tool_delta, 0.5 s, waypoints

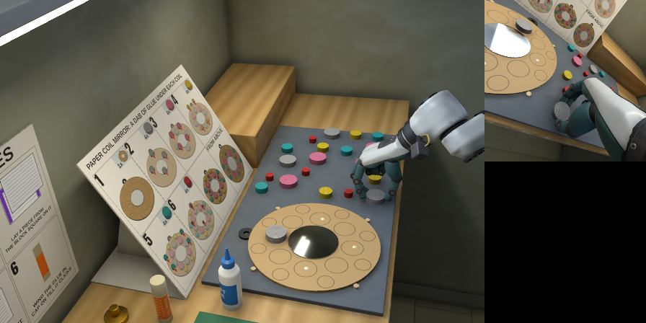R 236 657 900, 0 100 0, -90 0 43, 34, tips 15 22 124, 24 71 125, 6 70 125, -10 40 63, -21 39 56. Base. Camera 684, -4 53 85, 100 7 0

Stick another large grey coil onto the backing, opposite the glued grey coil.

R501502501500500500485t501510498i499493499m500494499r500501495l500501496 B500500500
